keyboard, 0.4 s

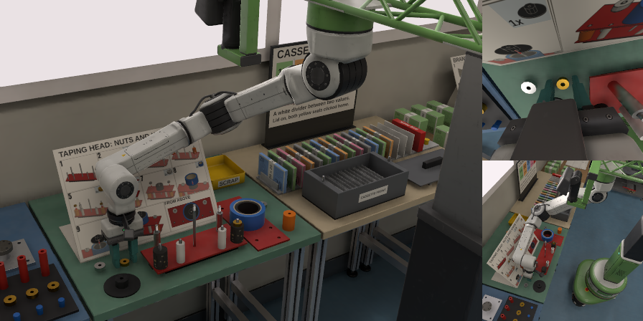R -271 914 1204, 0 100 0, 85 0 53, 37. Base. Camera 931, 2 46 89, 100 -4 0

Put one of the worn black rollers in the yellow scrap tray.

> d1 r9
